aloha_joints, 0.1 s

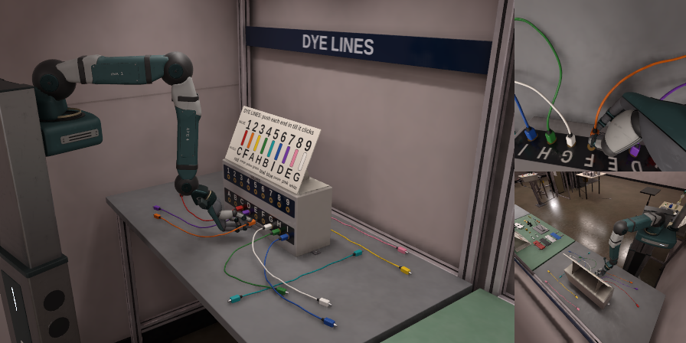R joints 40 80 104 -51 -164, 456 -365 59, 64 -75 -13, 7 22 -97, 1, tips 15 35 124, 16 57 125, 7 45 63. Torso joints 904. Base. Camera -563 -1334 737, 70 63 -34, 67 -74 -1
[0.700, 1.401, 1.822, -0.892, -2.870, 0.01, 0.015, 0.035, 0.124, 0.016, 0.057, 0.125, 0.007, 0.045, 0.063, 0.904, 0.000, 0.000, 0.000]

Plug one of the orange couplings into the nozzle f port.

[0.703, 1.411, 1.787, -0.866, -2.872, 0.00, 0.020, 0.063, 0.112, 0.021, 0.031, 0.112, 0.007, 0.045, 0.063, 0.904, 0.000, 0.000, 0.000]
